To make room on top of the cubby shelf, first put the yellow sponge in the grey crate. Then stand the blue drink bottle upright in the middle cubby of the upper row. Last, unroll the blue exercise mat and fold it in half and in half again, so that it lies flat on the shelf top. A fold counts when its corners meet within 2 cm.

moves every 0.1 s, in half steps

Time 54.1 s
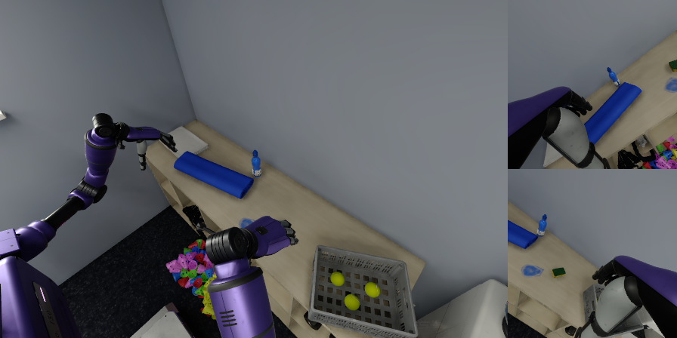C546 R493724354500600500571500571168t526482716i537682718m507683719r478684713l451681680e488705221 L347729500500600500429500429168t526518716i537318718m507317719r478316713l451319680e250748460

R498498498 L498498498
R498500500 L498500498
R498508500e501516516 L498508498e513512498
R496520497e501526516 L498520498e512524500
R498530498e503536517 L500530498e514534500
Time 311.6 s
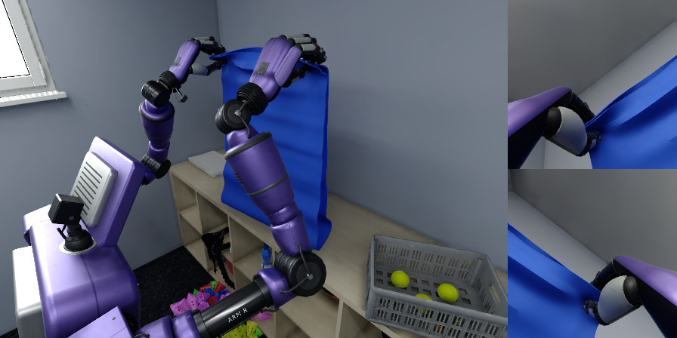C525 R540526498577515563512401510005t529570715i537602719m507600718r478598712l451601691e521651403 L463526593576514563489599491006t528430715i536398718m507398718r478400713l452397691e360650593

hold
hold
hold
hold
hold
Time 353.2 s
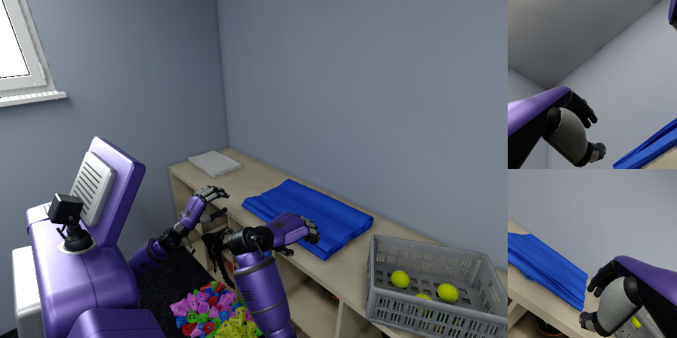C525 R534701489539587531567450555060t526539717i537625719m507625719r478626713l452629691e514740369 L449708584576517562487599489060t526461718i537375720m507375719r478374713l452371691e284793521

hold
hold
hold
hold
hold
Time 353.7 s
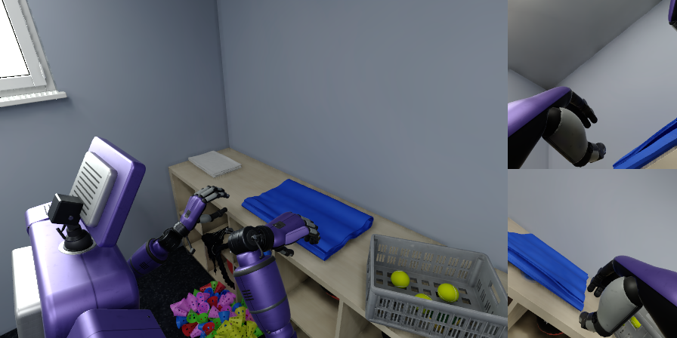C525 R534701489538587531567451555060t526539717i537625719m507625719r478626713l452629691e514740369 L449708584576517562487599489060t526461718i537375720m507375719r478374713l452371691e284793521

hold
hold
hold
hold
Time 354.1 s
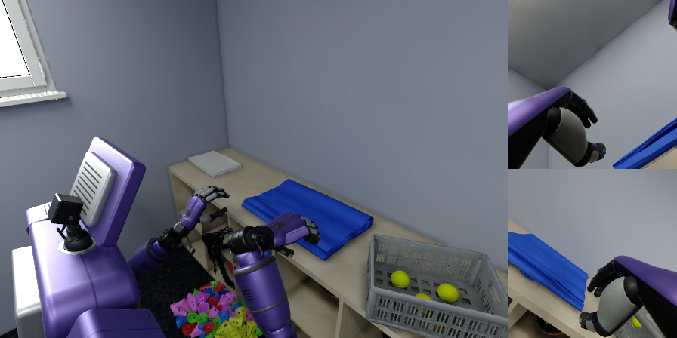C525 R534701489538587531567451555060t526539717i537625719m507625719r478626713l452629691e514740369 L449708584576517562487599489060t526461718i537375720m507375719r478374713l452371691e284793521

hold
hold
hold
hold
hold
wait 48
done
